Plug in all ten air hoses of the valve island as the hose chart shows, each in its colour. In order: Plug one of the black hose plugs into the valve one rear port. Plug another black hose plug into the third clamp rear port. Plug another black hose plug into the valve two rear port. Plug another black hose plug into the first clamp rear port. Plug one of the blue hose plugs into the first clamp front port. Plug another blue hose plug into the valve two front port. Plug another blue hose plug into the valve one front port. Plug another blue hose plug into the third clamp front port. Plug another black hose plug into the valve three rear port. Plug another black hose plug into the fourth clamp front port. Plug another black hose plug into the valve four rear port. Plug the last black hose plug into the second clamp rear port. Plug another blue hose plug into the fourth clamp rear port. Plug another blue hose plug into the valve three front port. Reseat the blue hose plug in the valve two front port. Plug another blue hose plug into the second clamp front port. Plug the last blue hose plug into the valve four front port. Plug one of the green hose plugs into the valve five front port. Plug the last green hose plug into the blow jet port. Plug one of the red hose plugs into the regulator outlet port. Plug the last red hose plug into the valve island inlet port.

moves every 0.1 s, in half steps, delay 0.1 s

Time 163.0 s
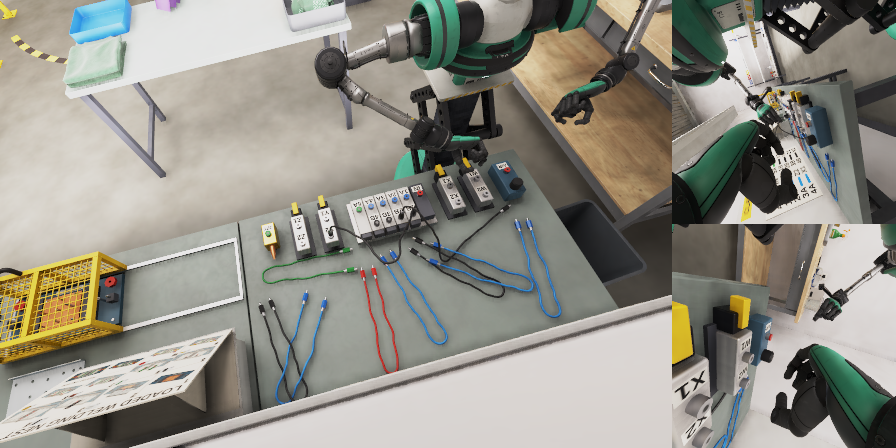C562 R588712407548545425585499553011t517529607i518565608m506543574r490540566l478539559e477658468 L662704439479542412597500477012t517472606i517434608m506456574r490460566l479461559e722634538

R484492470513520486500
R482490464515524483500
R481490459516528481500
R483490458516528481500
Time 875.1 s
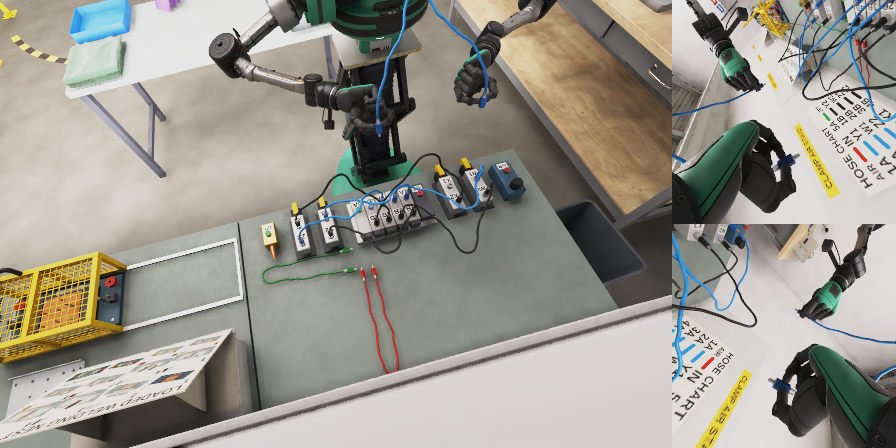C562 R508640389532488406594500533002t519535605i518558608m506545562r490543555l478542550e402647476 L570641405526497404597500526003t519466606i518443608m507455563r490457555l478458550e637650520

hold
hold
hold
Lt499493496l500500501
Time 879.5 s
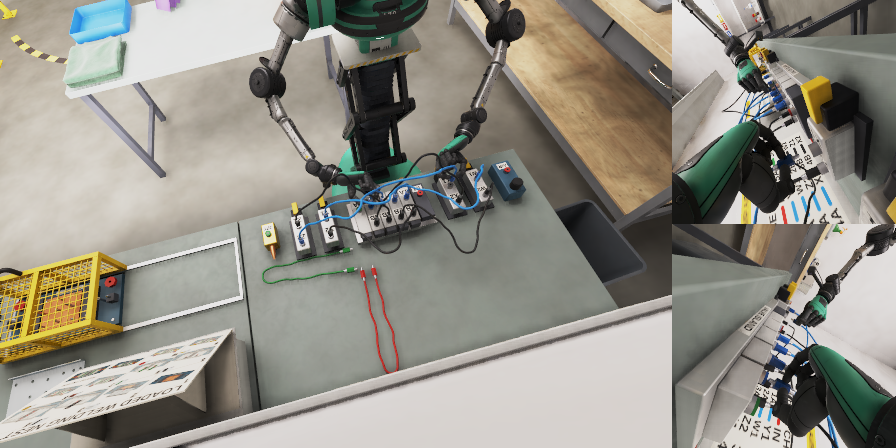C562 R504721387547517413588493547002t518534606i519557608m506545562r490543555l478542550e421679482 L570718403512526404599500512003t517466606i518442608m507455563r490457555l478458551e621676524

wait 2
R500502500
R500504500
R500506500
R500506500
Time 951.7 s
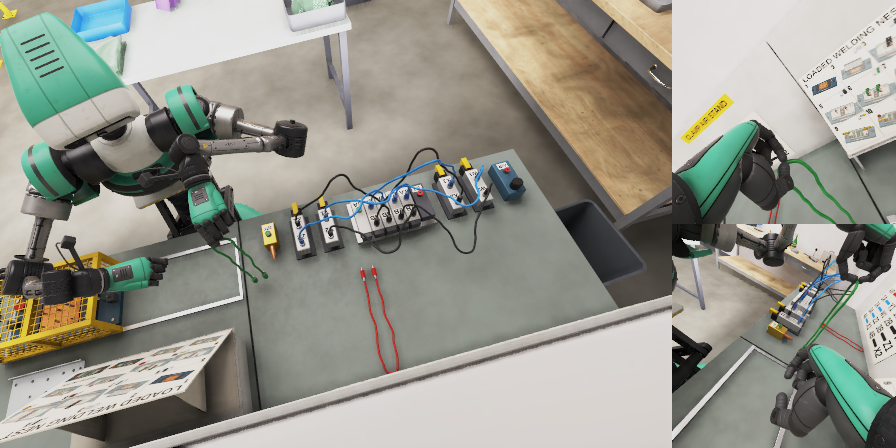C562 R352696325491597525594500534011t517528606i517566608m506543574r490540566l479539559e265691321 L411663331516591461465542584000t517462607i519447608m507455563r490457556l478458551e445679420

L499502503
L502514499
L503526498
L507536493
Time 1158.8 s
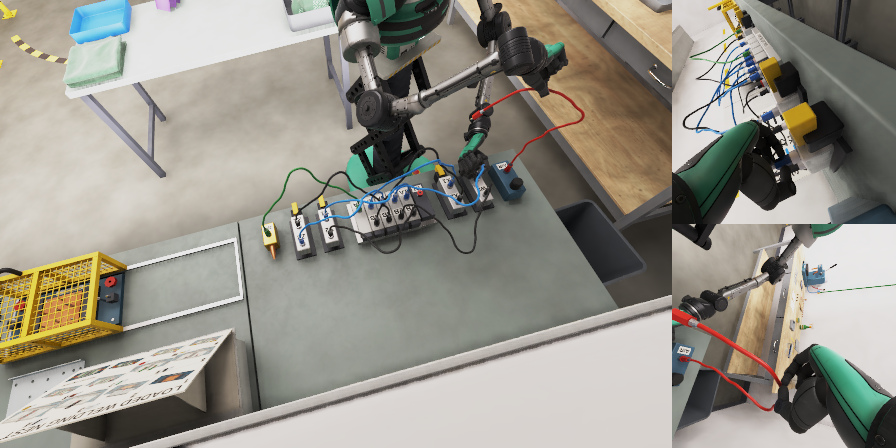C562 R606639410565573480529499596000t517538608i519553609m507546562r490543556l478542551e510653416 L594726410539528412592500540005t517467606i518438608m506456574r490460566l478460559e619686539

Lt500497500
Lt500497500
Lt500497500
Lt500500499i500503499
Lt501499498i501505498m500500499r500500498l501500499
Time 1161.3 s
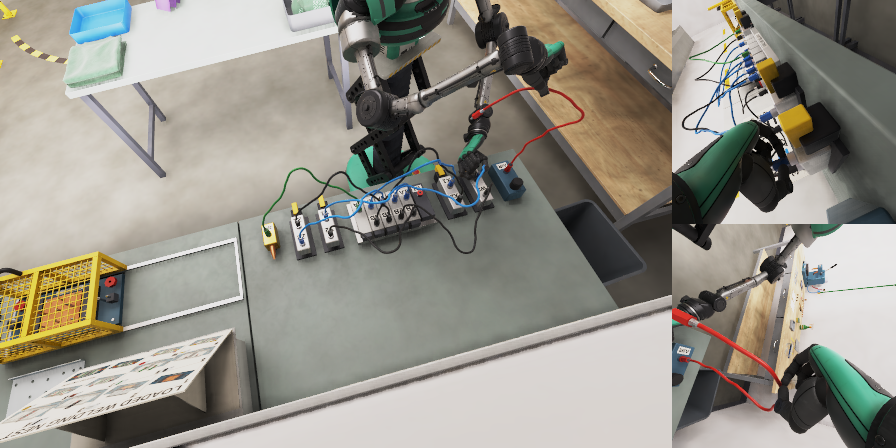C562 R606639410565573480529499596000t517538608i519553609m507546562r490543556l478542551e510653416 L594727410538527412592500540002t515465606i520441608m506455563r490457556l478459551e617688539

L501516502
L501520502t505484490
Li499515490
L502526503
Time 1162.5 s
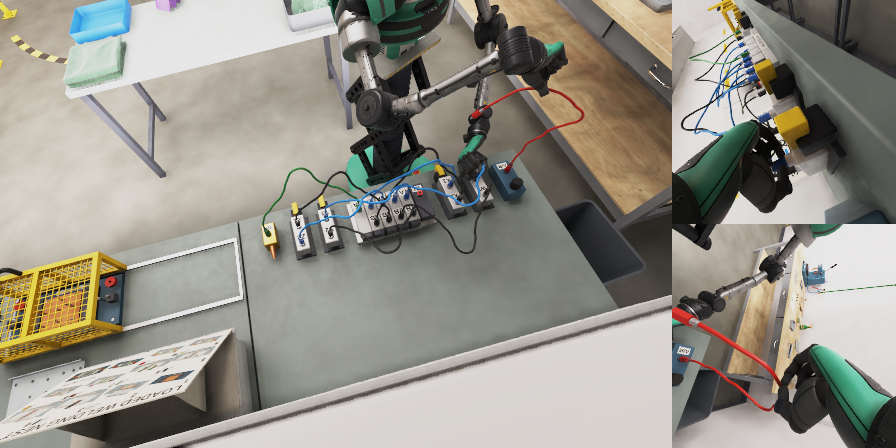C562 R606639410565573480530499596000t517538608i519553609m507546562r490543556l478542551e510653416 L594728409538528412592500540002t514465606i518441607m506455563r490457556l478459551e617688539

L501496502
L501494502
hold
L500494500
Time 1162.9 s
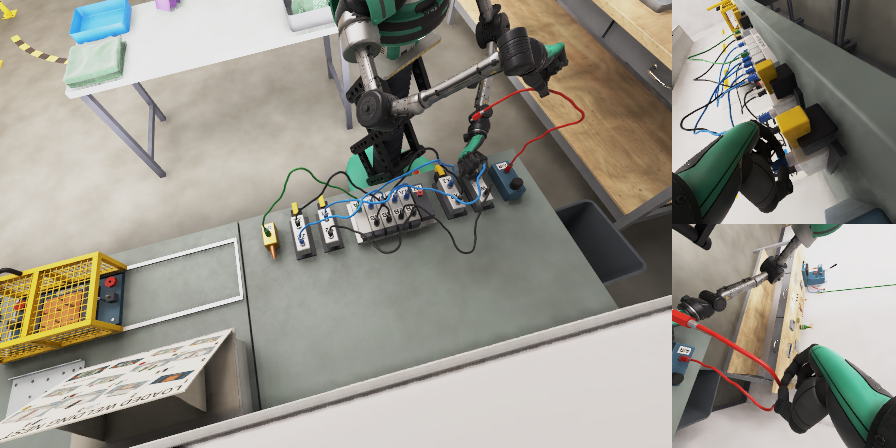C562 R606639409565574480530499596000t517538608i519553609m507546562r490543556l478542551e510653416 L594728410539528412592500540002t515465606i518441607m506455563r490457556l478459551e618687539

hold
hold
hold
hold
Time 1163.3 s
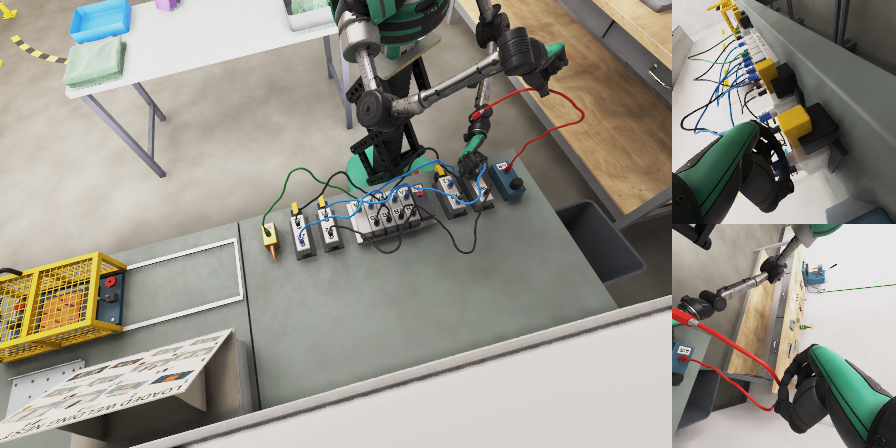C562 R606639409565573480529499596000t517538608i519553609m507546562r490543556l478542551e510653416 L594727409539528412592500540002t516465606i518441607m506455563r490457556l478459551e618687539

Lt502483490
hold
L501496502
L501494502
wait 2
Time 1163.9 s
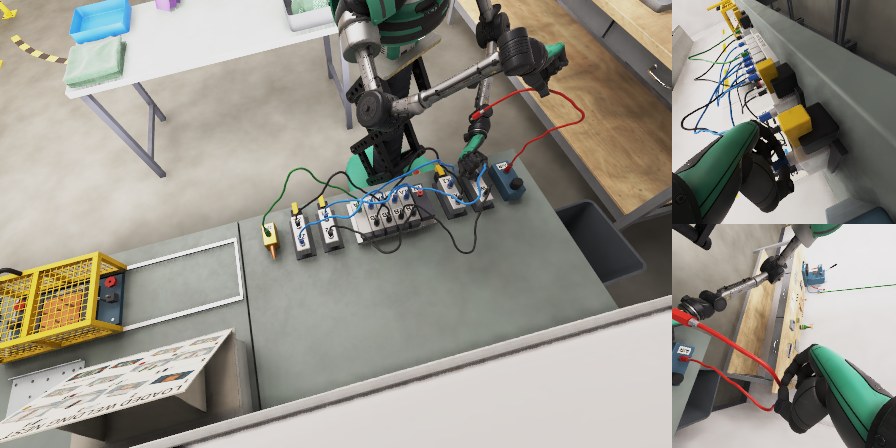C562 R606639409565574480529499596000t517538608i519553609m507546562r490543556l478542551e510653416 L594727410539528412592500540002t517465606i518441607m506455563r490457556l478459551e618687539

hold
hold
hold
L499498503t501491496i502508496
Lt499500500i500501500
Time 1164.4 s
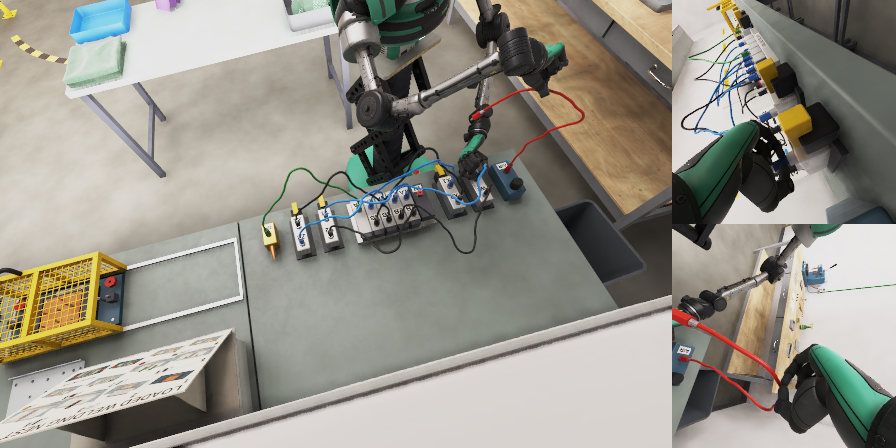C562 R606639409565574480529499596000t517538608i519553609m507546562r490543556l478542551e510653416 L594727410539528412592500540002t517465606i518441607m506455563r490457556l478459551e618687539

Lt500501500i500499500
L499500503t500502500i499498500
L496498512t500503501i500498499
L492496523t500504501i500497500
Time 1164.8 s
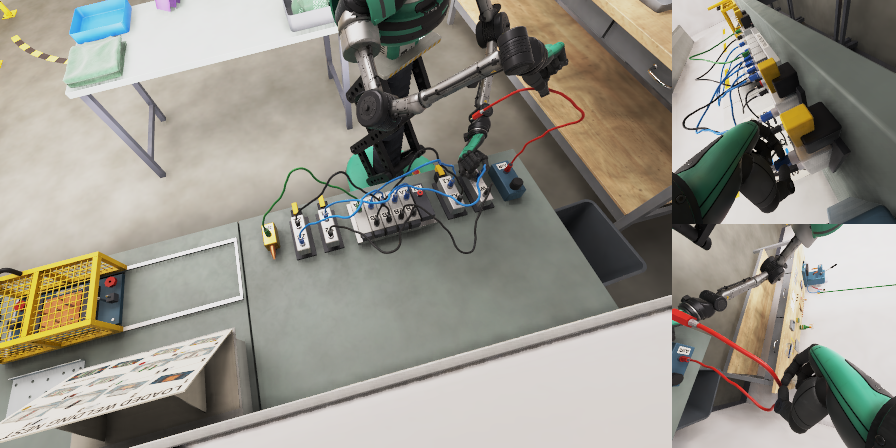C562 R606639410565573480529499596000t517538608i519553609m507546562r490543556l478542551e510653416 L594726410539527412592500540005t517467606i518439608m506455563r490457556l478459551e619687540

L486492529t500507501i499494500m500501504r500501504l500500502
L486488529m500502507l500501503
L487482526m500501509r500502507l501503504
L490480524t501501499l501502505
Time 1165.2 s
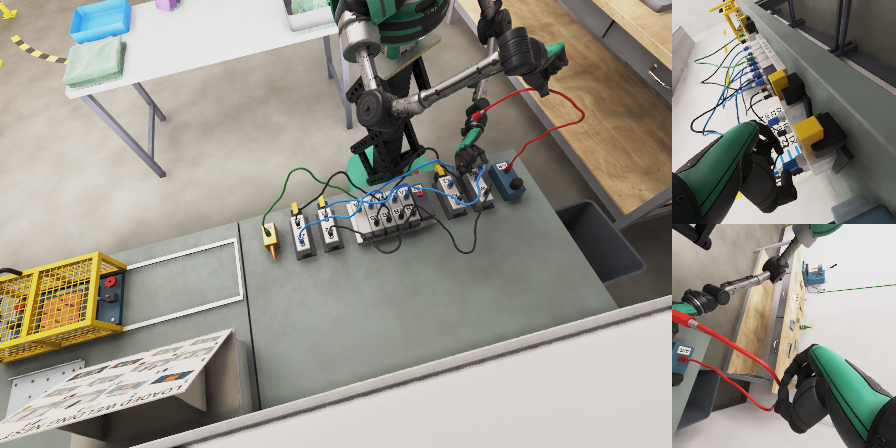C562 R606639410565573480529499596000t517538608i519553609m507546562r490543556l478542551e510653416 L591724416539528412592500540014t517473607i517433608m506457569r490458560l478460554e621686544

L490478521m500499504r500499503l500500503
L492478520m500500503r500500502l500500503
L495484513m500500502r500500502
Ll500500502
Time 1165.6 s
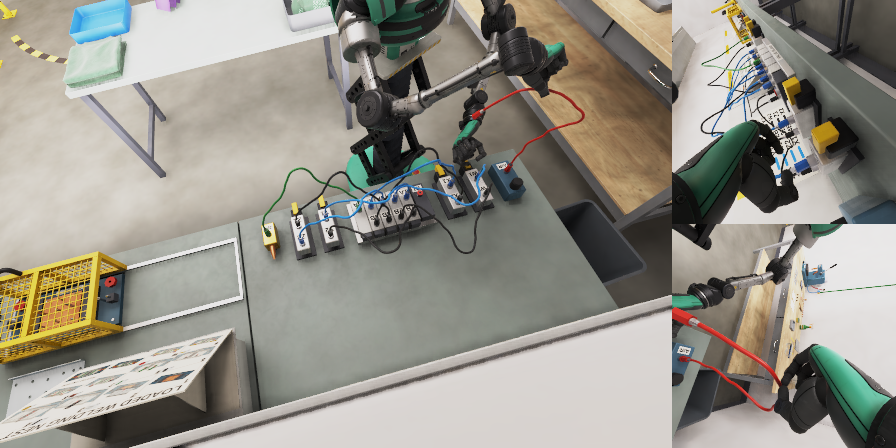C562 R606639410565573480529499596000t517538608i519553609m507546562r490543556l478542551e510653416 L590720420539528412592500540014t517473606i517433608m506457574r490459564l478461558e624684547

Ll501500502
Lr500501501
hold
hold
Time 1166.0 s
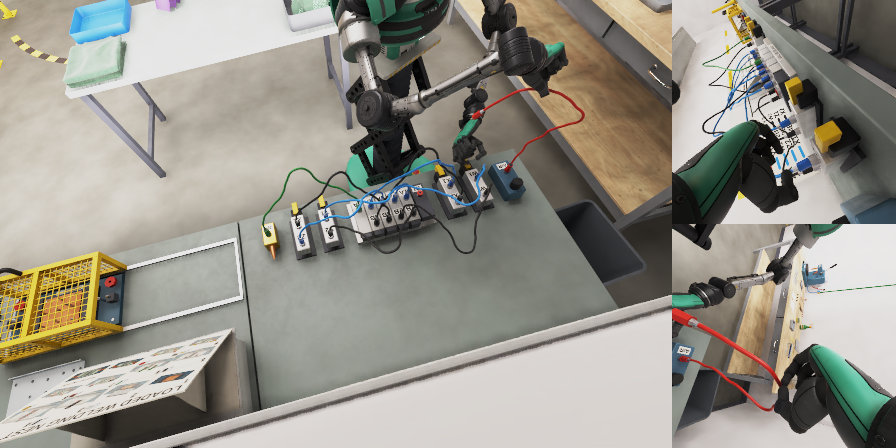C562 R606639410565573480529499596000t517538608i519553609m507546562r490543556l478542551e510653416 L590720420539528412592500540014t517473606i517433608m506457574r490460566l479461560e624684547

hold
L500502500
hold
hold
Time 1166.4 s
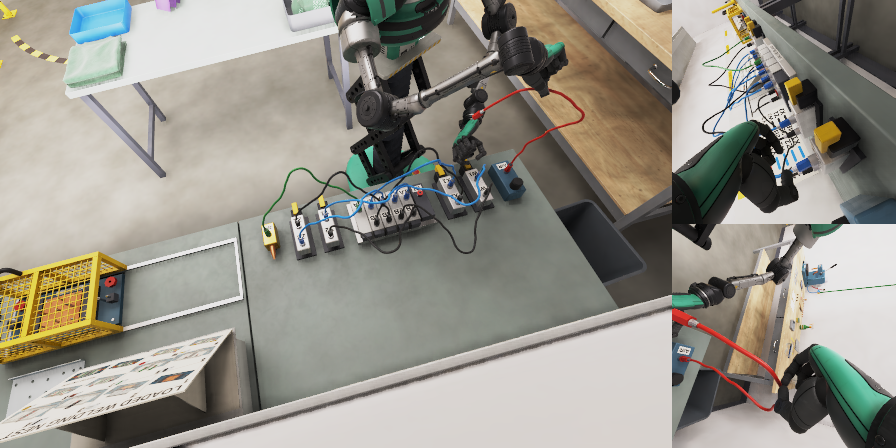C562 R606639410565573480529499596000t517538608i519553609m507546562r490543556l478542551e510653416 L590720420539528412592500540014t517473606i517433608m506457574r490460566l479461560e624685547

hold
L496484515501504504500t500502500i500498500
L490464531500510510500
L486442546501516516500
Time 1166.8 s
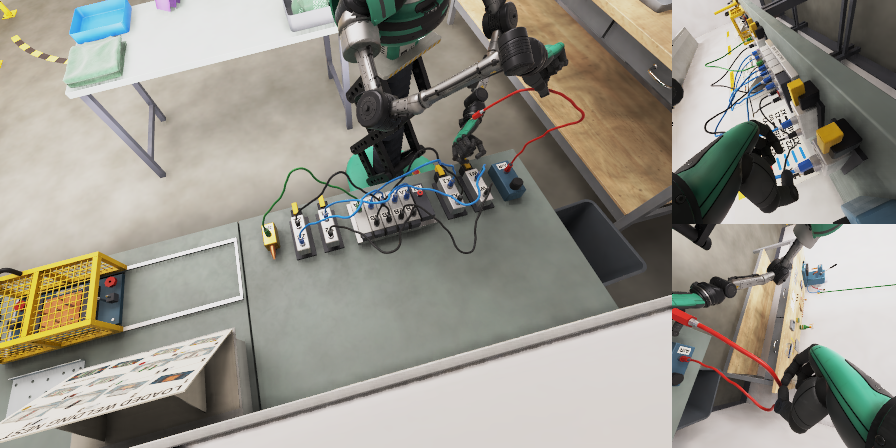C562 R606639409565573480529499596000t517538608i519553609m507546562r490543556l478542551e510653416 L589717422535529411593503537016t517475606i517431608m506457574r490460566l479461560e627682549

L483428556501520519500
L483418556502522523500
L484412547502524523500
L489402530501526526500
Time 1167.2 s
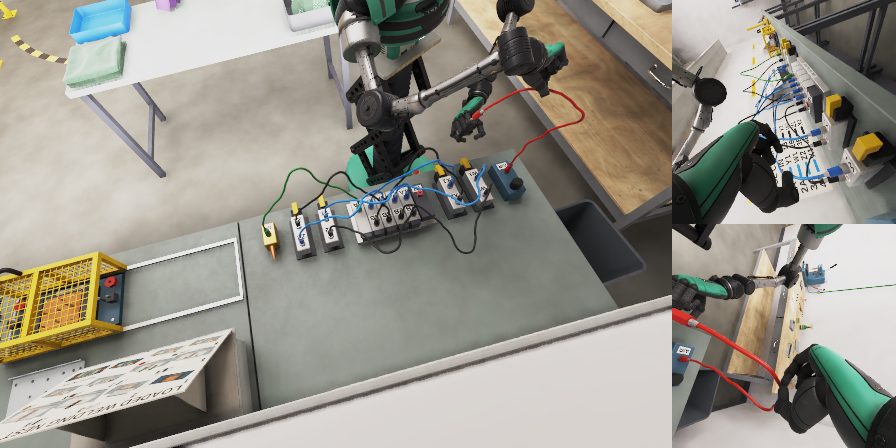C562 R606639410565573480529499596000t517538608i519553609m507546562r490543556l478542551e510653416 L585702433518534407596516524017t518475606i517431608m506457574r490460566l479461560e639671555

L494398516501528526500
L497396507503526525500
L497396499502526523500
L495396496502524523500
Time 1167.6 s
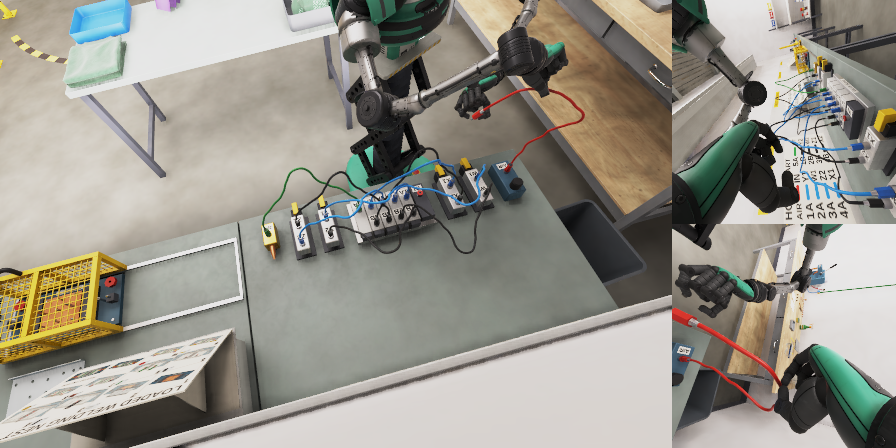C562 R606639410565573480529499596000t517538608i519553609m507546562r490543556l478542551e510653416 L583682435495536407594532507017t518475606i517431608m506457574r490460566l479461560e648655553

L492402496502524523500
L487418495501526526500
L485440489500526524500
L484468467500518517500
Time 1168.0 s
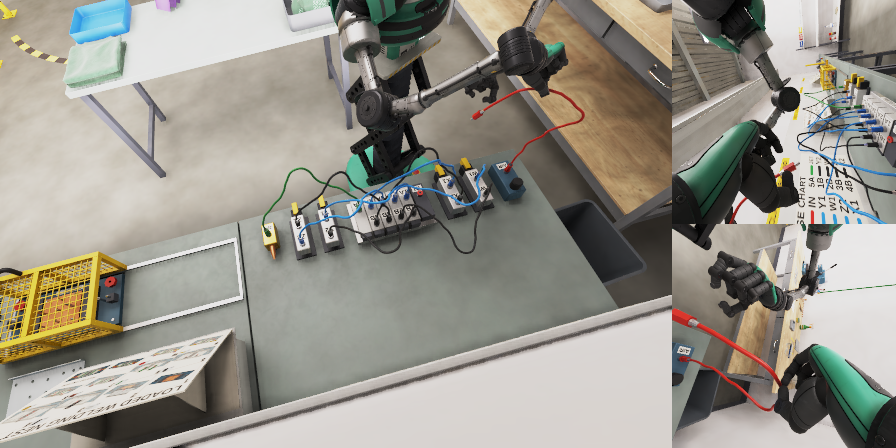C562 R606639410565573480529499596000t517538608i519553609m507546562r490543556l478542551e510653416 L580665434473534410587548492017t518475606i517431608m506457574r490460566l479461560e650647549

L486488449
L489502449
L493504461
L496502481
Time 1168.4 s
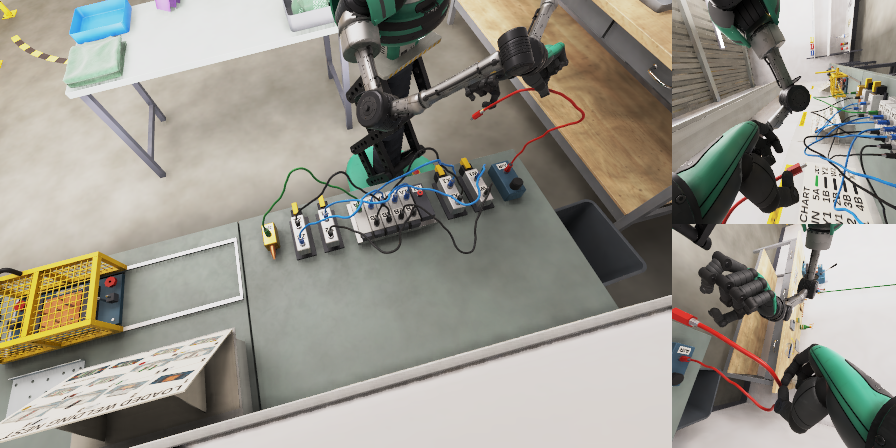C562 R606639409565574480530499596000t517538608i519553609m507546562r490543556l478542551e510653416 L577664425469533411585551489017t518475606i517431608m506457574r490460566l479461560e648648539

hold
hold
L501500502
hold
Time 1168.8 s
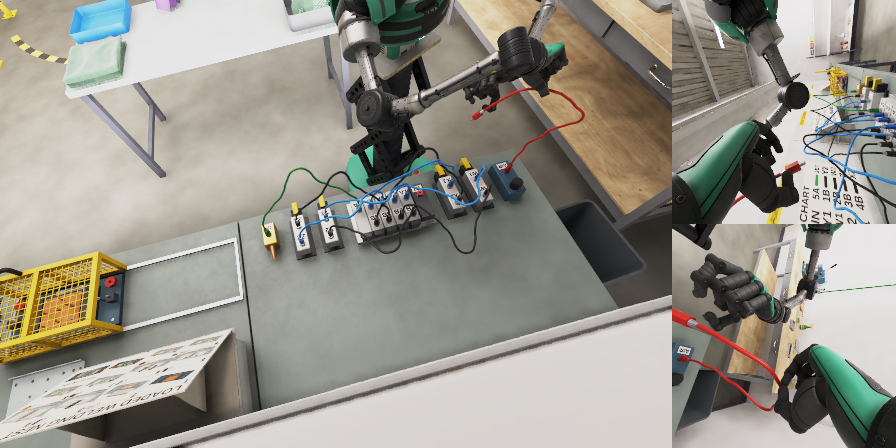C562 R606639410565573480529499596000t517538608i519553609m507546562r490543556l478542551e510653416 L577664424469533411585551489017t518475606i517431608m506457574r490460566l479461560e648648538

hold
hold
hold
hold
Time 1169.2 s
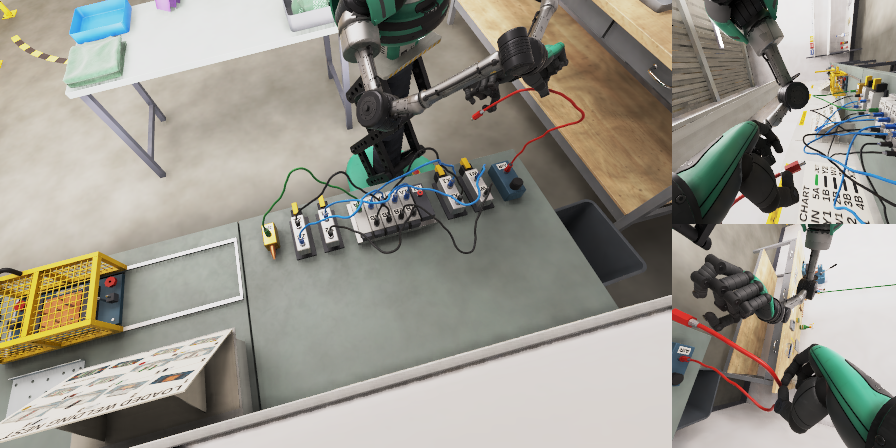C562 R606639410565573480529499596000t517538608i519553609m507546562r490543556l478542551e510653416 L577664424469533411586551489017t518475606i517431608m506457574r490460566l479461560e648648538

hold
hold
hold
hold
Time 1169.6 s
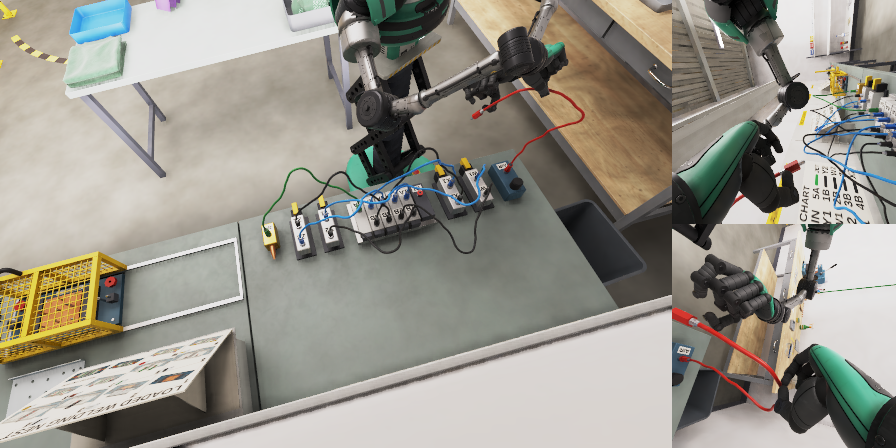C562 R606639410565573480529499596000t517538608i519553609m507546562r490543556l478542551e510653416 L577664424469533411586551489017t518475606i517431608m506457574r490460566l479461560e648648538

L499504491500502500500
L497506482502504499500
L497506478
L496504476500502500500
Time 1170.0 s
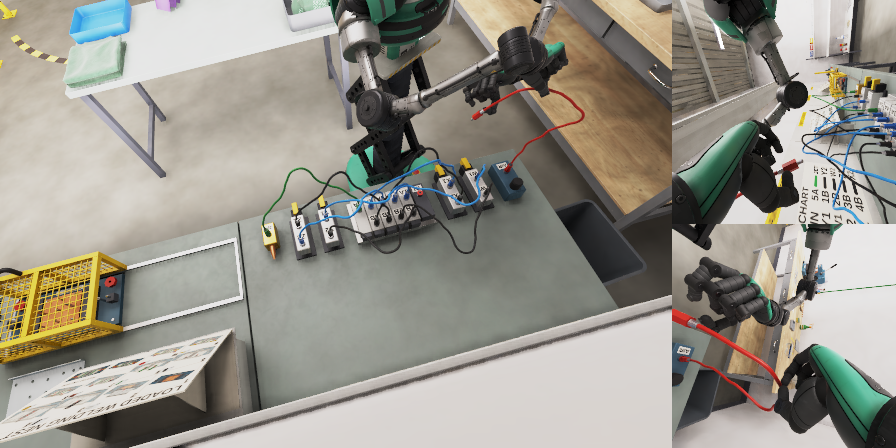C562 R606639410565574480530499596000t517538608i519553609m507546562r490543556l478542551e510653416 L577665421468533412586550488017t518475606i517431608m506457574r490460566l479461560e647648535

L494504477
L495500479
hold
L499498496
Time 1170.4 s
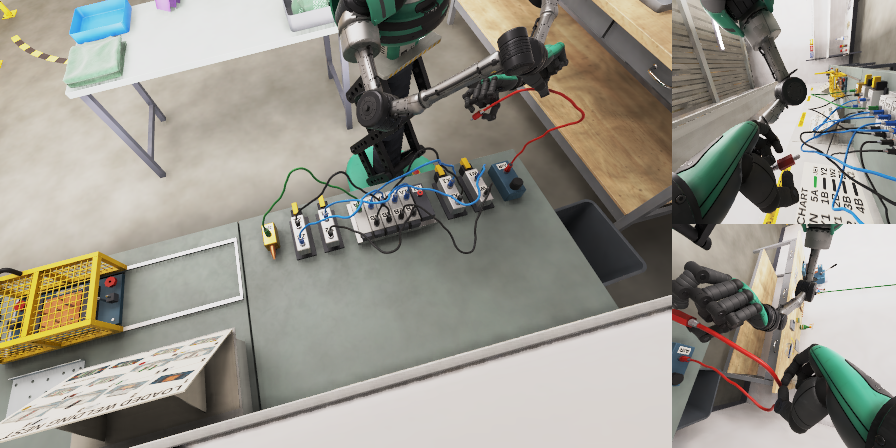C562 R606639410565573480530499596000t517538608i519553609m507546562r490543556l478542551e510653416 L576666417467533412585551487017t518475606i517431608m506457574r490460566l479461560e646649531

L500500500
hold
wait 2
L500500500t500495500i500505500
L501500497
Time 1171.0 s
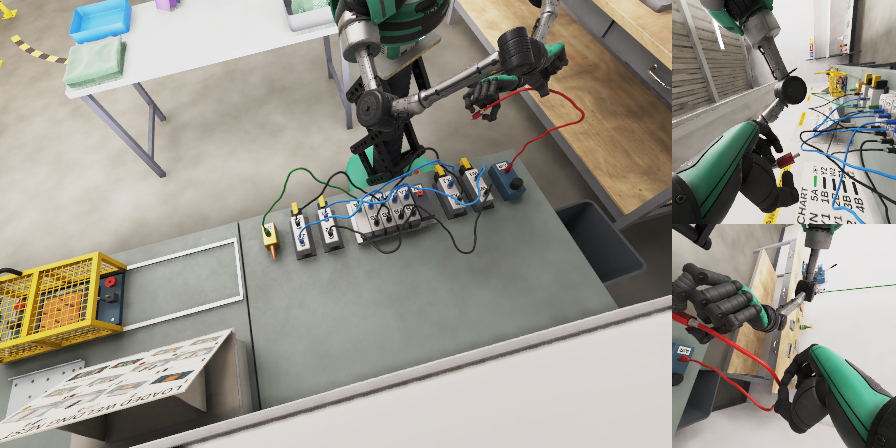C562 R606639410565573480529499596000t517538608i519553609m507546562r490543556l478542551e510653416 L576666417467533412585551487017t518475606i517431608m506457574r490460566l479461560e646649531

Li501505500
Li501505500
Lt500499500i501505500
Lt500499500i500505500
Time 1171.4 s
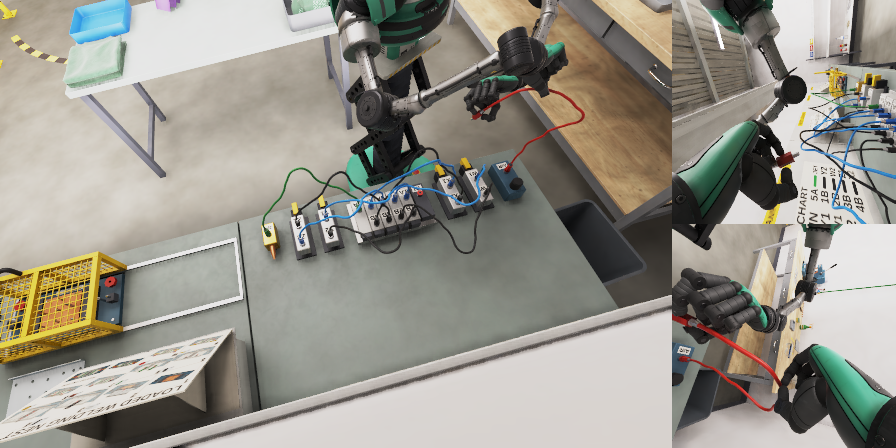C562 R606639410565573480529499596000t517538608i519553609m507546562r490543556l478542551e510653416 L576666417467533412585551487008t518470606i518437608m506457574r490460566l479461560e646649531

Lt500497500i500505500
Lt500496500i500505500
Lt500498499i500503499
Lt501492495i502508494m500500498r500499498l500500498
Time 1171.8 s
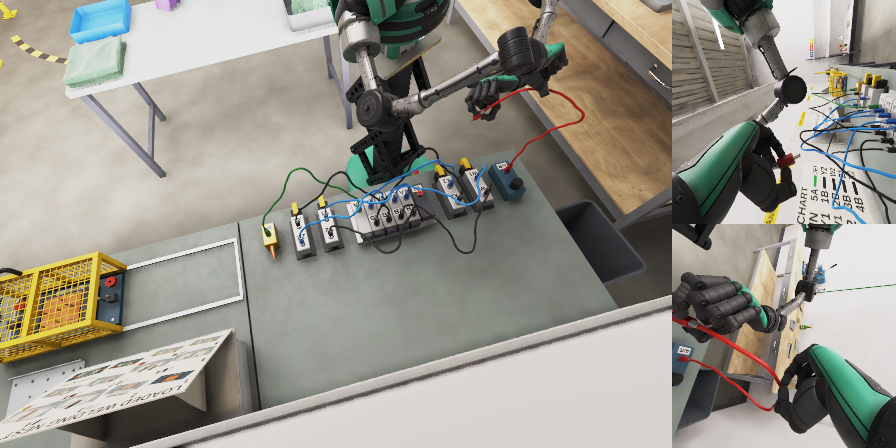C562 R606639410565573480529499596000t517538608i519553609m507546562r490543556l478542551e510653416 L576666417467533412585551487005t517469607i518441609m506457574r490460566l479461560e646649531

Lt502486491i503513490m500500497r500500497l500500497
Lt502484491i503514490m500500497
Lt502484492i503514493m500500497r500500497l501500497
Li502514494m500500497r500500497
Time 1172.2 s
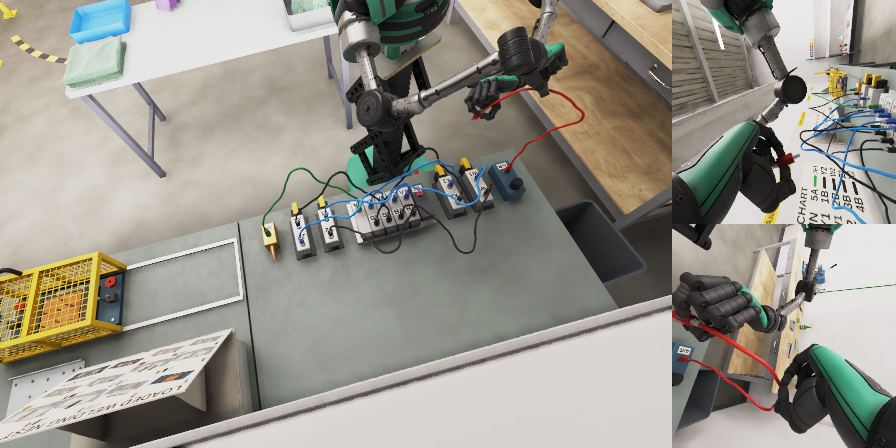C562 R606639410565573480529499596000t517538608i519553609m507546562r490543556l478542551e510653416 L576666417467533412585551487002t518466605i520443606m506457571r490460563l479461557e646649531

Lm500500497l501499498
Li503514493m500500497r500500497l500500498
hold
Rt501508495i502493495m500499501r500500501l500500501 Li503514492m500500497r500499497l500500498
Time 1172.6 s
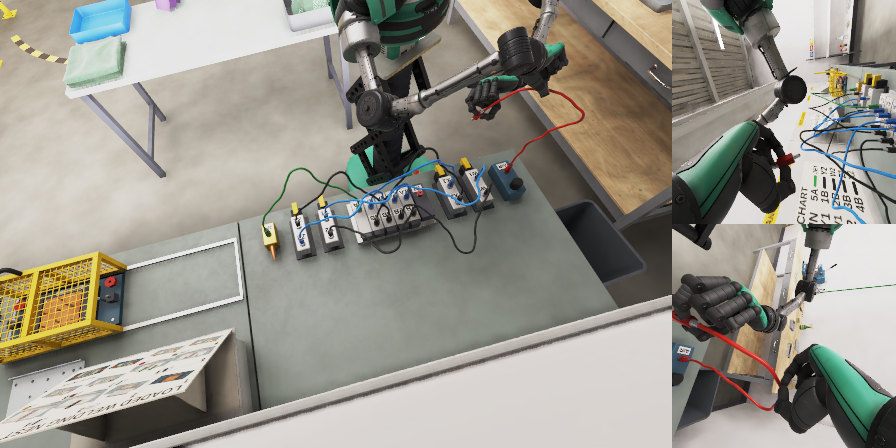C562 R606639410565573480529499596000t517538608i519553609m507546562r490543556l478542551e510653416 L576666417467533412585551487002t518466606i519443607m507457567r490460559l479461554e646649531

Rt500499498i500504497m500500502r500500503
Rt499489499i498515499m499499507r500498507l501498505 Lm500500497r500499498l500499498
Rt498484500i497519499m499499511r500497508l501497508
Rt499484501m500498508r500498506
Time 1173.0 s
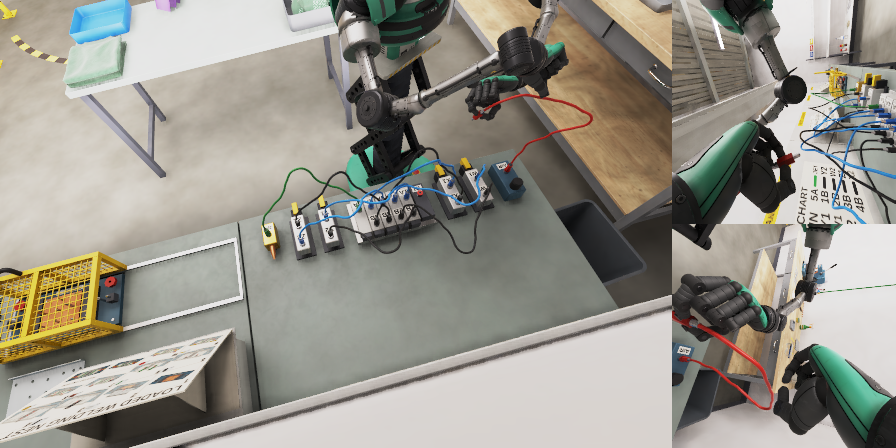C562 R606639410565573480529499596009t517530606i518565608m506544569r490541562l479540555e510653416 L576666417467533412585551487002t518466606i519443607m507456564r490459557l479460552e646649531

Rm500500505r500499503 Lt502484490m500499499r499499499l500499499
Ri499502500m500500502r500500502
hold
hold
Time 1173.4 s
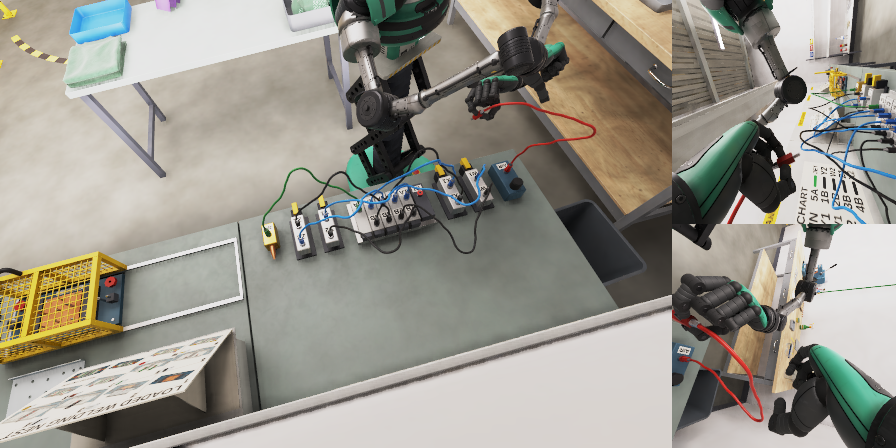C562 R606639410565573480529499596022t517521607i517572608m506544574r490540566l479539559e510653416 L576666417467533412585551487002t518466606i519443607m507456563r490458556l478459551e646649531

hold
R497496502
R492488503
R483478504
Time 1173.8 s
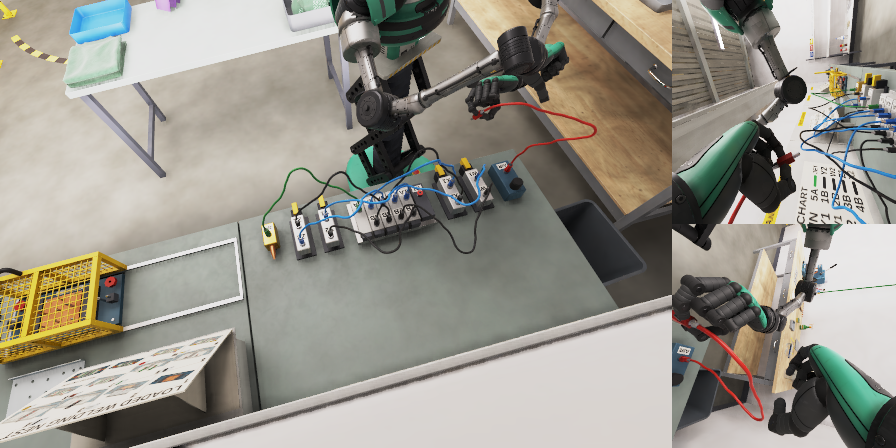C562 R606638410565574480530499596022t517521607i517572608m506544574r490540566l479539559e510653416 L577666417467533412585551487002t519466606i519443607m507456563r490458556l478459551e646649531

R479470505
R476466507
R476464507
R476466507
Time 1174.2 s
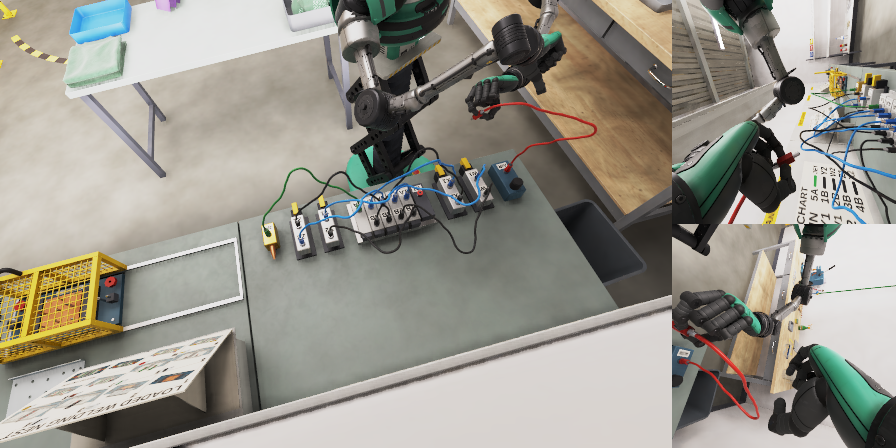C562 R601632411565573480530500596022t517521607i517572608m506544574r490540566l479539559e508650414 L576666417467533412585551487002t519466606i519443607m507456563r490458556l478459551e646649531

R479470508
R483476507
R488482504
R494490502
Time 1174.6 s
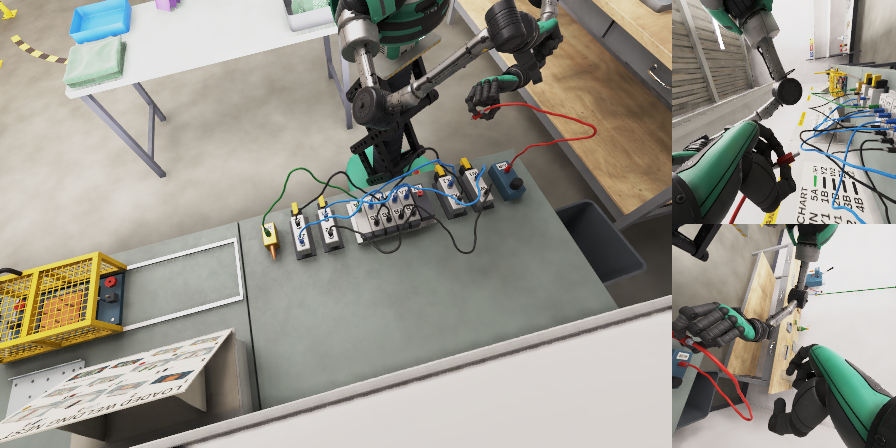C562 R598627412565573480530499596022t517521607i517572608m506544574r490540566l479539559e507649414 L576666417467533412585551487002t519466606i519443607m507456563r490458556l478459551e646649531

hold
hold
hold
hold
hold
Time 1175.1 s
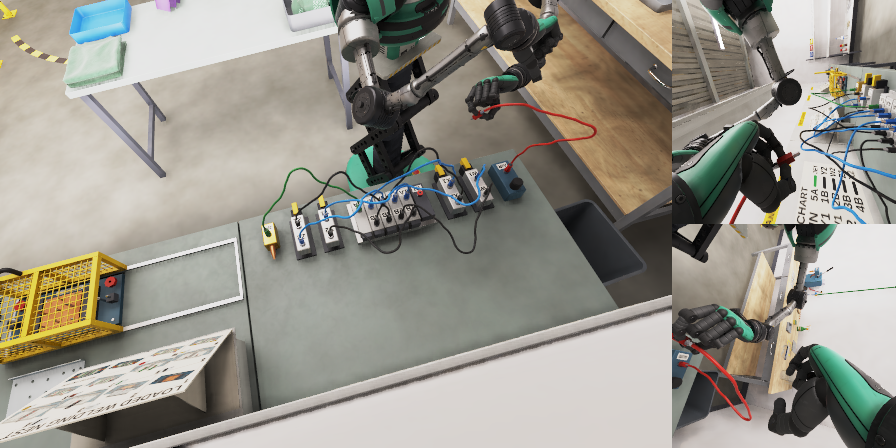C562 R597626412565573480530499596022t517521607i517572608m506544574r490540566l479539559e507648414 L576666417467533412585551487002t519466606i519443607m507456563r490458556l478459551e646649531

Lt500486492r500499499
hold
hold
hold
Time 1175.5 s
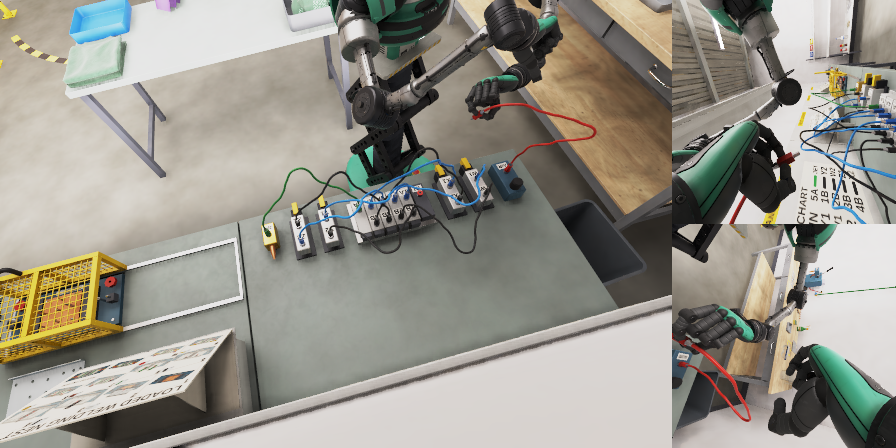C562 R597626412565573480529499596022t517521607i517572608m506544574r490540566l479539559e507648414 L576666417467533412585551487001t518466606i519443607m507456563r490457556l478459551e646649531

hold
hold
hold
hold
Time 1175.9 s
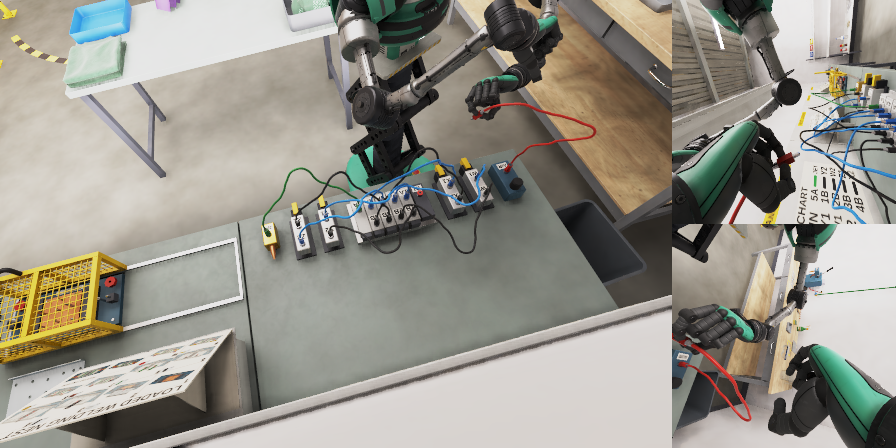C562 R597626412565573480529499596022t517521607i517572608m506544574r490540566l479539559e507648414 L576666417467533412585551487001t518465606i519443607m507456563r490457556l478459551e646649531

hold
hold
hold
hold
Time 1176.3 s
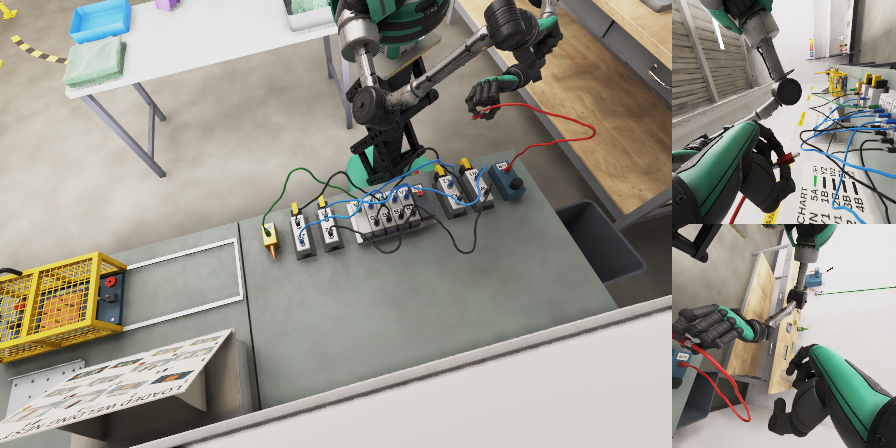C562 R598626412565573480529499596022t517521607i517572608m506544574r490540566l479539559e507648414 L576666417467533412585551487001t518465606i519443607m507456563r490457556l478459551e646649531

hold
hold
hold
hold
